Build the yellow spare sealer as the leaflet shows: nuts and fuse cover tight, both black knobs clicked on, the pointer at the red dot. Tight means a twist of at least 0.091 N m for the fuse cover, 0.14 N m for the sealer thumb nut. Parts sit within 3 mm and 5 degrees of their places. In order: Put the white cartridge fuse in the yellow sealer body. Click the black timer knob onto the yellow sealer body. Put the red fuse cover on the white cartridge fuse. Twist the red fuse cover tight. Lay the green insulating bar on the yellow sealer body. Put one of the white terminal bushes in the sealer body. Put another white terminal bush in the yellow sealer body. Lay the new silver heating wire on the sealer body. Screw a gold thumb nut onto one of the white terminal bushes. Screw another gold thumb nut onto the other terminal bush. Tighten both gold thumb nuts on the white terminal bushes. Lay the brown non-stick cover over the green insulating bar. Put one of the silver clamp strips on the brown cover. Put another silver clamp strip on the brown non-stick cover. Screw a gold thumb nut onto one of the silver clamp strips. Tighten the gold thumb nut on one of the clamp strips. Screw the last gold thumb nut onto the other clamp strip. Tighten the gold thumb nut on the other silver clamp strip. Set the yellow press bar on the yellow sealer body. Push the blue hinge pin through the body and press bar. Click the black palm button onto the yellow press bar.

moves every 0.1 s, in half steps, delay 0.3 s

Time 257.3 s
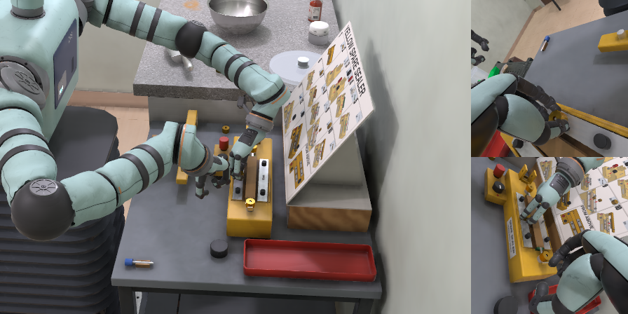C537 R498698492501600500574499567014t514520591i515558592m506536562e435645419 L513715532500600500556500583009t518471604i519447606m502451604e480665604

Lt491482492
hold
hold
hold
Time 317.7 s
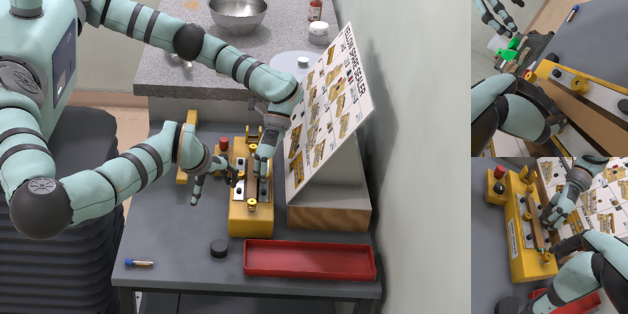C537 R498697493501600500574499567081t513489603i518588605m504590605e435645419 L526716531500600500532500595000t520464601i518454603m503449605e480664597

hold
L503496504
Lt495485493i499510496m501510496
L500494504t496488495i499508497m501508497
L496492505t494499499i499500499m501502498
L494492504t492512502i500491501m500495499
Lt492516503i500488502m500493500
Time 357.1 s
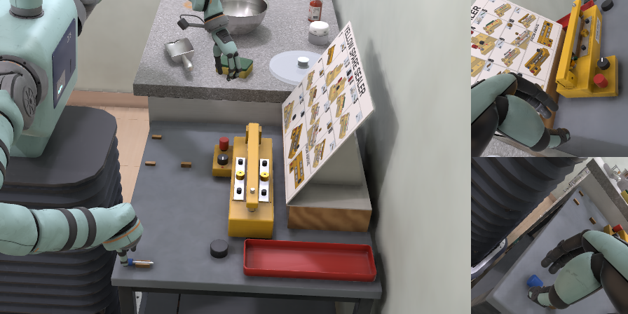C537 R453728475500600500503500600026t513521604i518558605m503560605e408645412 L503688602500600500432500573025t513480604i518442605m504442605e440634675

Ri500503501
R497498501t499492502
hold
Rt500499500
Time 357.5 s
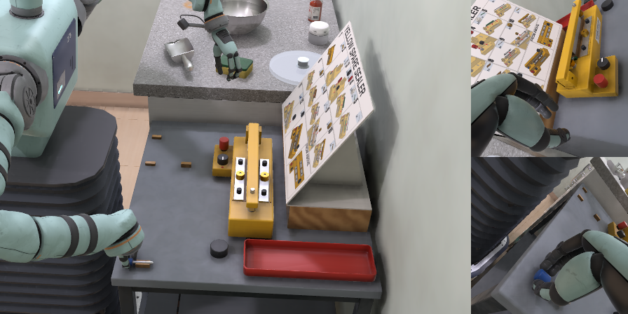C537 R454732475500600500503500600018t513526603i518555604m503557605e409649412 L503688602500600500432500573025t513480604i518442605m504442605e440634675

Rt500504500i500497500m500498500
Rt500507500i500495500m500495500
Ri500495500
Rt500505500i500495500m500495500
Rt500505500i500495500m500495500
Rt500501500i500494500m501500500
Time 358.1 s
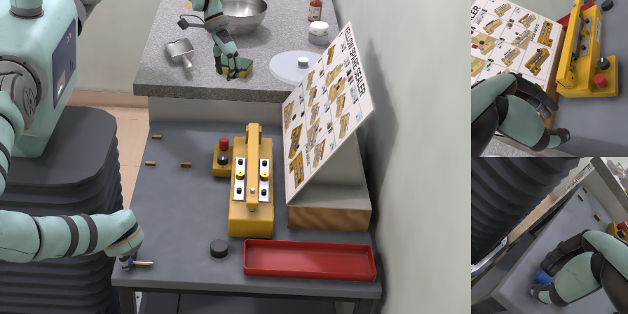C537 R454732475500600500503500600020t513523605i518556605m503556605e409649412 L503688602500600500432500573025t513480604i518442605m504442605e440634675

Rt500504498i500498499m500499499
Rt501508497i500496498m500498499
Rt501513496i499495498m500496499
Ri499494498
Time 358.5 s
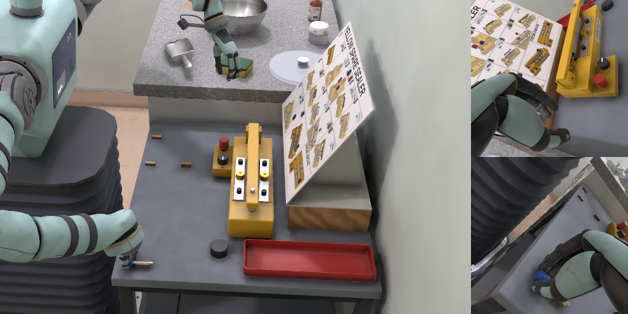C537 R454732475500600500503500600013t513526605i518551606m503552606e409649412 L503688602500600500432500573025t513480604i518442605m504442605e440634675

Ri499493498
Rt501510497m500496498
R499496502
R501488507
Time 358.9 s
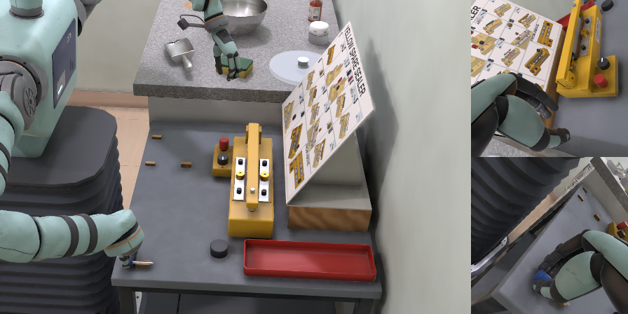C537 R454732475500600500503500600011t513528604i518552606m503552606e409649412 L503688602500600500432500573025t513480604i518442605m504442605e440634675

R506478516
R518478542
R531480570i500496499m500499500
R541480588
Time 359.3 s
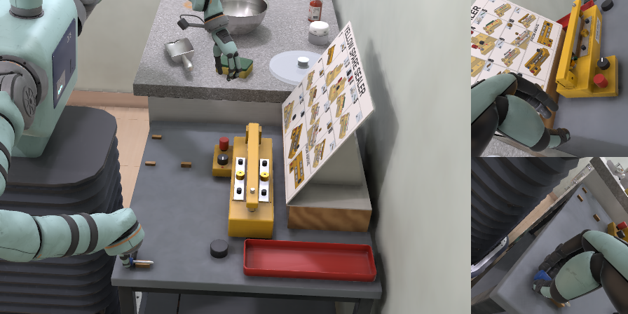C537 R454731475500600500503500600011t513528604i517551606m503551605e409648412 L503688602500600500432500573025t513480604i518442605m504442605e440634675

R496498498t500503499i500498499m500499500
Rt500503499i500497499
Rt500503499
Rt500504499m500499500
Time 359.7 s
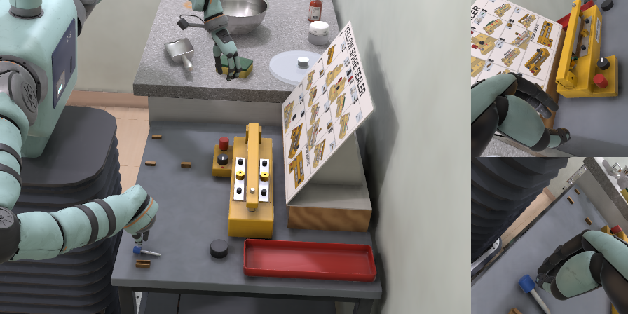C537 R460727489500600499503501600000t514536602i517546604m503549604e418656415 L503688602500600500432500573025t513480604i518442605m504442605e440634674

Ri500497499
Rt499493502i500503501m500502501
R500498500t499498502i500499501m500498501
Rm500497501
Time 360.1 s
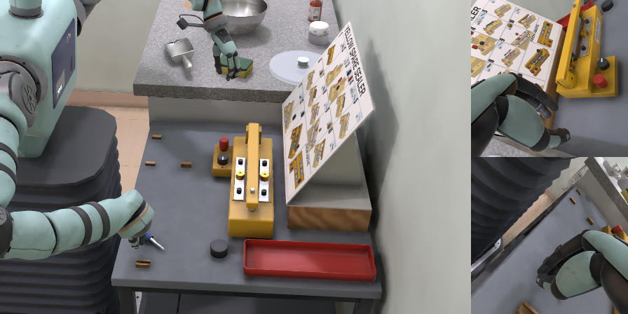C537 R457728483501600500503500600000t513537602i517546604m503547604e414652413 L502688602500600500432500573025t513480604i518442605m504442605e440634675

Ri500496500
Rt500503500i500496500m500495500
Rt501502499i500498499m500499499
Rt501507498i500495498m500498499
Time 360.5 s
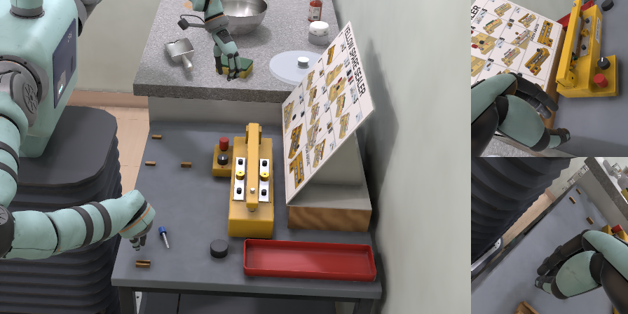C537 R458728483500600500503500600000t512534604i517546605m503546605e414653413 L503688602500600500432500573025t513480604i518442605m504442605e440634675

Rt502511496i500492497m500497499
hold
Ri499493497
hold
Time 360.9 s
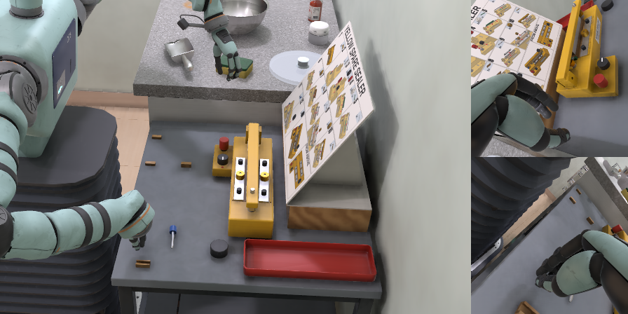C537 R458728483500600500503500600000t512535604i517544605m503543604e414653413 L503688602500600500432500573025t513480604i518442605m504442605e440634675

hold
hold
Rt502509497
hold
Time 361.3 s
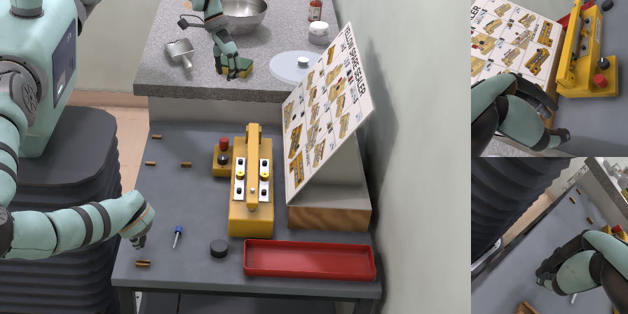C537 R458728483500600500503500600000t512537603i518543605m503542605e414653413 L503688602500600500432500573025t513480604i518442605m504442605e440634675

R499496502500502500500t502507497i499494498m500499499
R503496504500508500500t501499499i500501499m500505500
R506496505500518500500t501489501i500511501m500509500
R511496510500528500500t501484501i500514500m500511500
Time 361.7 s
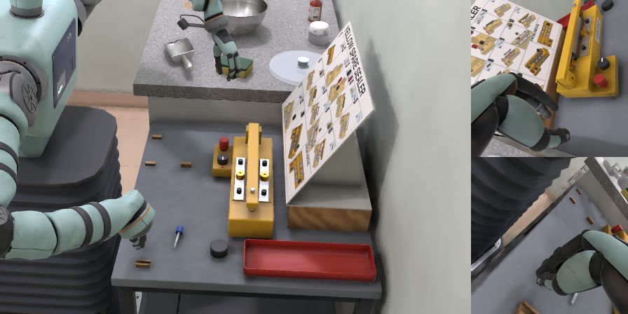C537 R458728483500600500503500600000t512537604i518543605m503542605e414653413 L503688602500600500432500573025t513480604i518442605m504442605e440634675

R514494513500536500500m501512500
R516494517500546500500m501508501
R520494518500552500500
R521492521501552498500
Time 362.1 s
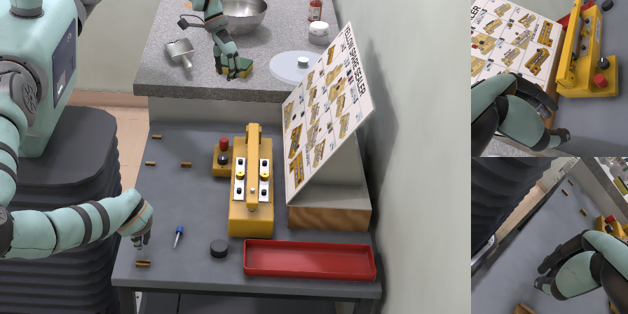C537 R460728484500600499516501599009t513529604i518552606m503550605e413652413 L503688602500600500432500573025t513480604i518442605m504442605e440634675

R521492521501554498500m500501500
R522494519500554500500
R522494519498554499500
R524492520499554497500
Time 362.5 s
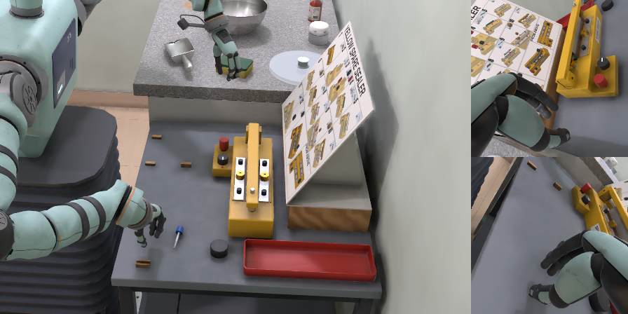C537 R464727488499600500550501586024t513521604i517558605m504557605e413656414 L503688602500600500432500573025t513480604i518442605m504442605e440634675

R525492518499554497500
R522492519500556500500
R522492519500556500500
R522494519498554499500
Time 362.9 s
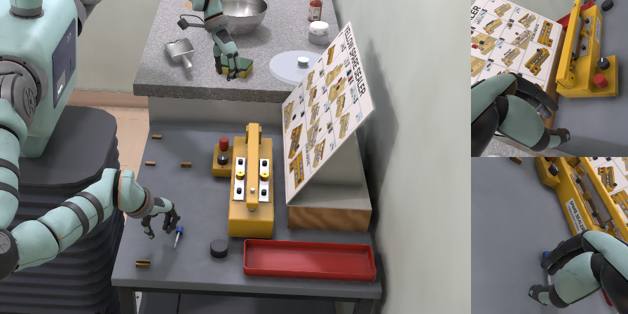C537 R469726493499600500581501559025t513521604i517558605m504558605e412670417 L503688602500600500432500573025t513480604i518442605m504442605e440634675

R520494518498552499500
R518494517498548499500
R516494517498542499500
R512496512498536499500
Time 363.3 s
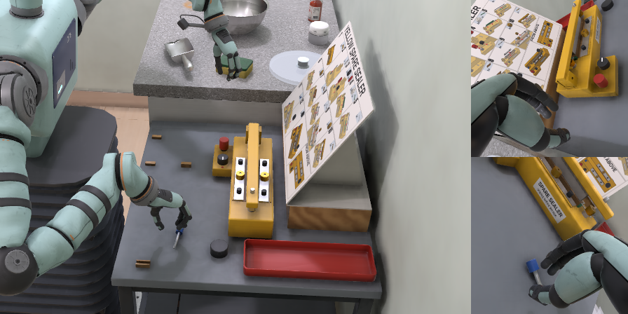C537 R475725497499600501598501521025t513521604i517558605m504558605e415686427 L503688602500600500432500573025t513480604i518442605m504442605e440634674

R507500508498526499500
R504506506497514501500
R501508503499506502500
R500504500500502500500
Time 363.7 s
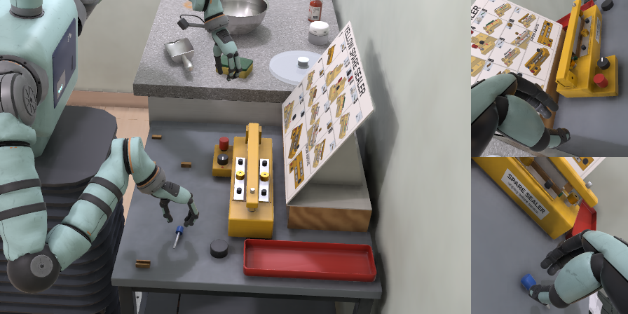C537 R479724500500600501599500488025t513521604i517558605m504558605e419699440 L503688602500600500432500573025t513480604i518442605m504442605e440634674

R498500499
hold
hold
Re511490492
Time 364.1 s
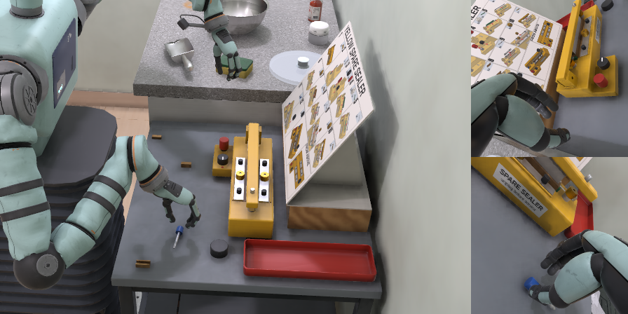C537 R480726501499600501598501481025t513521604i517558605m504558605e419702444 L503688602500600500432500573025t513480604i518442605m504442605e440634675

Re539460470
R498498499e562432452
Re572418454
Re573412463
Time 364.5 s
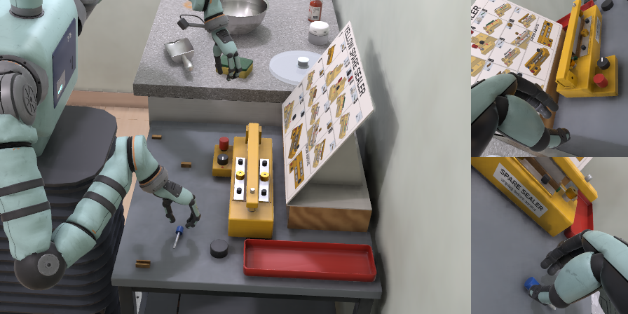C537 R480726501500600500598501481025t513521604i517558605m504558605e420702443 L503688602500600500432500573025t513480604i518442605m504442605e440634675

Re569410475
Re567412485
Re564414495
Re562416505
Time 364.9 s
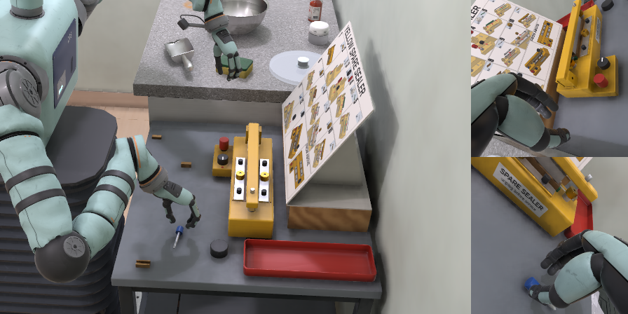C537 R480726501500600500598500481025t513521604i517558605m504558605e434685434 L503688602500600500432500573025t513480604i518442605m504442605e440635675

Re545434508
hold
hold
hold
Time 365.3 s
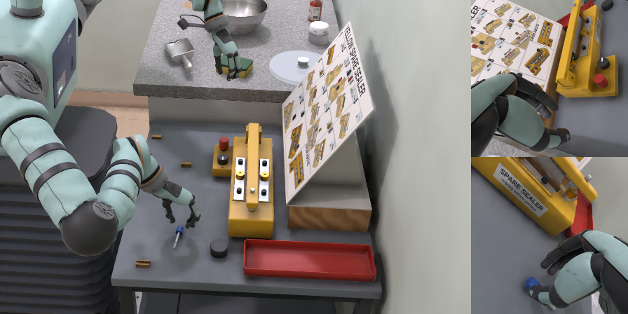C537 R480726501500600500598500481025t513521604i517558605m504558605e448667432 L503688602500600500432500573025t513480604i518442605m504442605e440634675

hold
R496504498
R495512497
R495518497
R496520498
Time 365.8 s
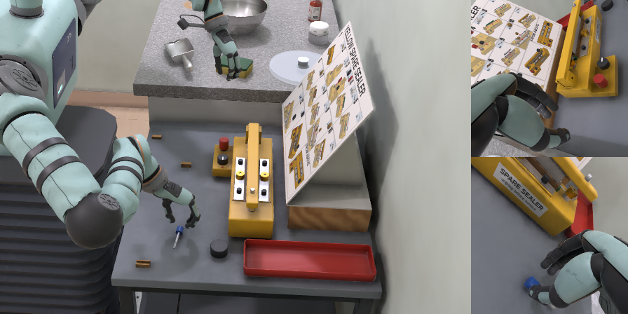C537 R480726501499600500598501481025t513521604i517558605m504558605e450663433 L503688602500600500432500573025t513480604i518442605m504442605e440634675

R497518501
R497512501
hold
hold
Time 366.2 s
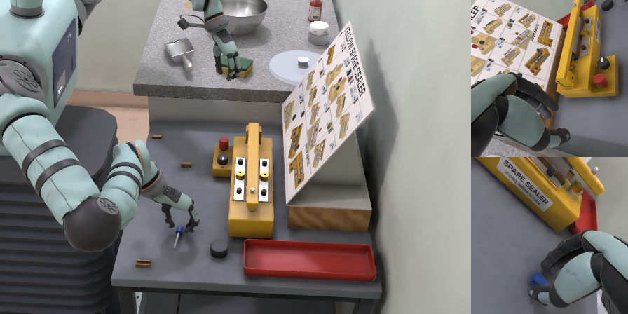C537 R479730500499600500598501481025t513521604i517558605m504558605e449666433 L503688602500600500432500573025t513480604i518442605m504442605e440634675

hold
Rt500505500i500495500m500495500
hold
Rt500505500i500495500m500495500
Rt500504500i500495500m500495500
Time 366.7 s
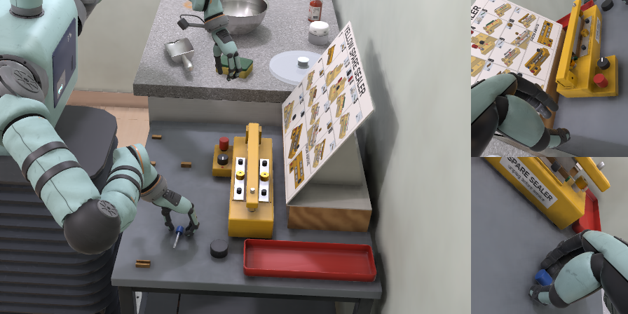C537 R479732501499600500598501481024t513521604i517558605m504558605e449667433 L503688602500600500432500573025t513480604i518442605m504442605e440634675

Rt500504500i500495500m500495500
R498498499t500499500i500495500m500497500
Rt500504499i500498499m500499499
Rt500509497i500497498m500499498
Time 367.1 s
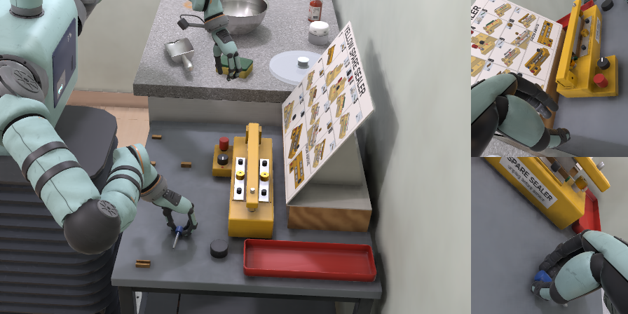C537 R479732501499600500598501481014t513526605i517552606m504552606e449667433 L503688602500600500432500573025t513480604i518442605m504442605e440634675

R498490499t501513496i500496498m500498499
R499474502i500495498m500497499e511484501
R502468514498492499500i500493498m500496499
R509472533498476499500
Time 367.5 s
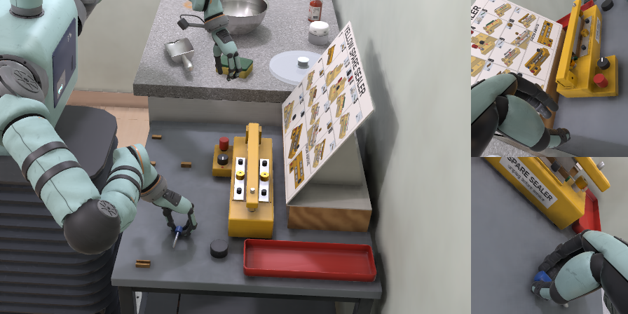C537 R479732501499600500598501481012t513526604i518551605m504551605e449667433 L503688602500600500432500573025t513480604i518442605m504442605e440634675

R516476552500462500500
R521478568502452501500
R524480575503448499500e538478531
R522480579501446498500
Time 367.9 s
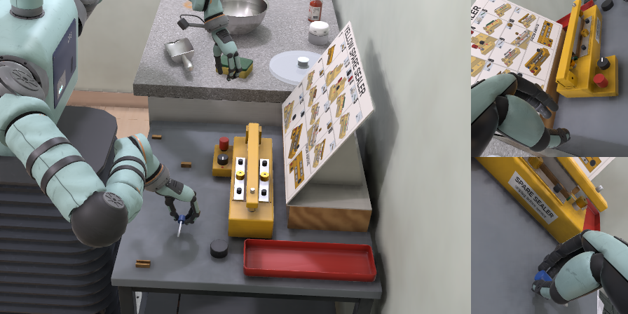C537 R481726506500600499600500493011t513527604i518551605m504551605e452664434 L503688602500600500432500573025t513480604i518442605m504442605e440634675

R522480579500444500500
R522478579502444501500
R525476578503444499500
R525478578503444499500
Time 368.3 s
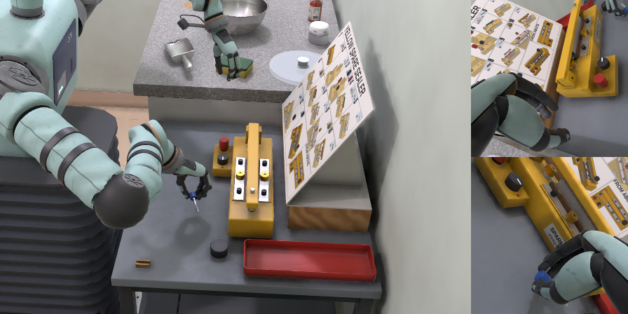C537 R486722522500600499595500532011t513527604i518550605m504551605e460660441 L503688602500600500432500573025t513480604i518442605m504442605e440634675

R525478578503444499500e538462555
R522478579503444499500
R522478579502446501500
R523478577500446500500
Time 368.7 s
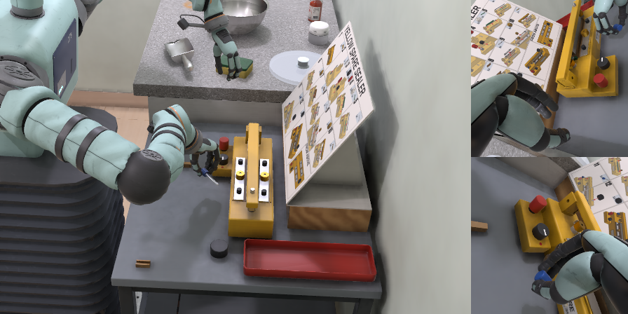C537 R492718540500600499573500569011t513527604i518550605m504551605e468655451 L503688602500600500432500573025t513480604i518442605m504442605e440634675

R524478575501446498500
R524480571503450499500
R519482562503458499500
R514484551503464499500
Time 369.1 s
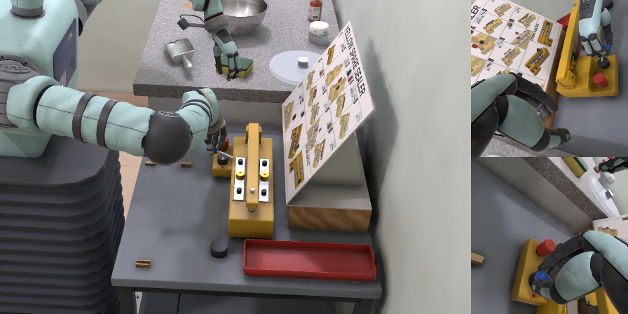C537 R498714557500600499539501592011t513527604i518550605m504551605e476645466 L503688602500600500432500573025t513480604i518442605m504442605e440634675

R508490535502474501500
R502500519502484501500
R500504509501492498500
hold
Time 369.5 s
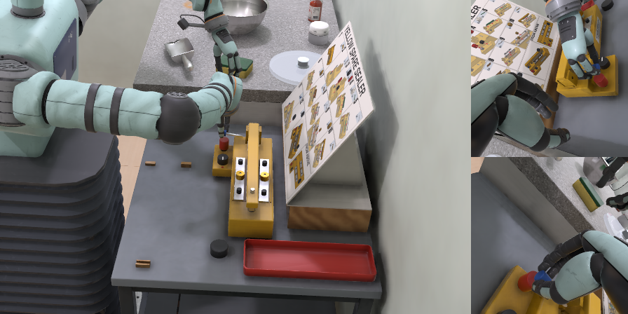C537 R502711570500600500509500600011t513527604i518551605m504551605e479644480 L503688603500600500432500573025t513480604i518442605m504442605e440634675

hold
hold
hold
hold
R497496496
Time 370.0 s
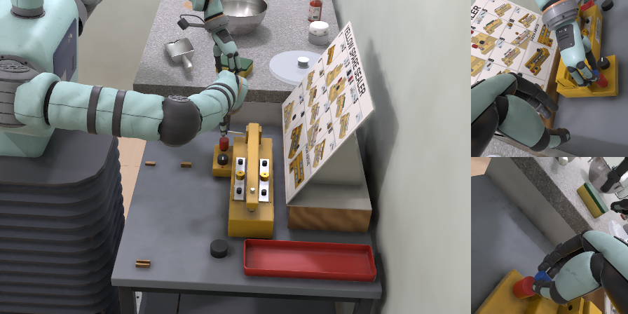C537 R503712572500600500504500600011t513527604i518551605m504551605e479647483 L503688602500600500432500573025t513480604i518442605m504442605e440634675

hold
R497498496
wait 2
R496496498500500496500
R495498497502498492500
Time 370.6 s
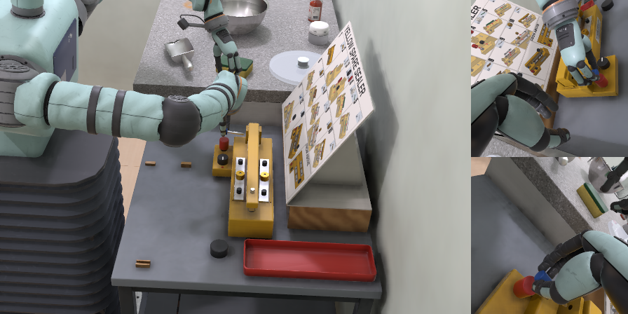C537 R503712572500600500504500600011t513527604i518551605m504551605e479647483 L503688602500600500432500573025t513480604i518442605m504442605e440634675

R495500497501498489500t502510498m500496498
R494500499499498488500
R496498500500498491500
R496496498501500494500
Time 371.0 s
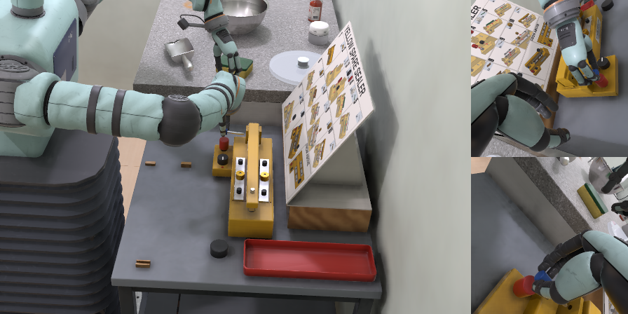C537 R502712572503600501503499600011t513527604i518551605m504551605e479647482 L503688602500600500432500573025t513480604i518442605m504442605e440634675

R497496496500500496500
hold
hold
R498498499499498502500
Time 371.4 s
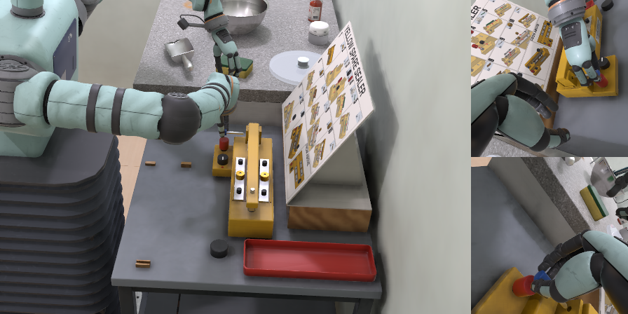C537 R502713572510599501502499600011t514527605i518551605m504551605e479645482 L503688602500600500432500573025t513480604i518442605m504442605e440634675

R497498501500494504500
R496496500500494504500
R498496499
hold
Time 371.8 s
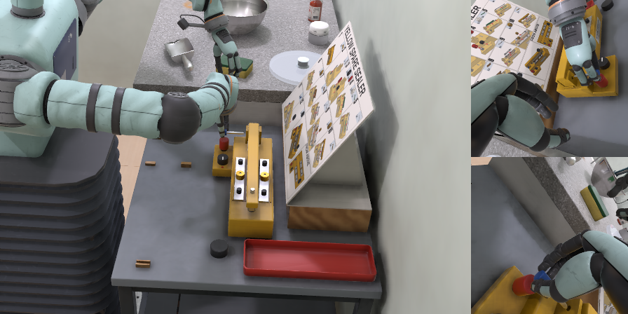C537 R502713572510599500502500600011t514527605i518551605m504551605e479645482 L503688602500600500432500573025t513480604i518442605m504442605e440634675

R499496497
R502496496
R505498498t500510497
R507498499
